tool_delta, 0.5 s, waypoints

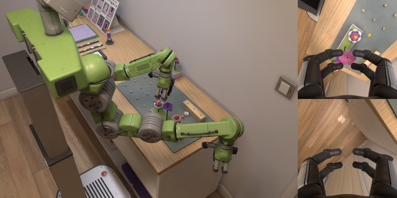R 312 1015 639, 0 100 0, 19 0 98, 24, tips 19 -20 130, 18 20 131, -18 20 130, -18 -20 130. L 84 959 1021, -1 100 0, 42 0 91, 20, tips 19 19 130, 18 -17 130, -18 -17 130, -18 17 130. Base. Camera 1180, 0 69 72, 100 0 0

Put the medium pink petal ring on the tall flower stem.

R500500500500500500501t500500500i500499500m500500500r500500500 L468484519500499499498t500500500i500502500m500502499r500498499 B500500500
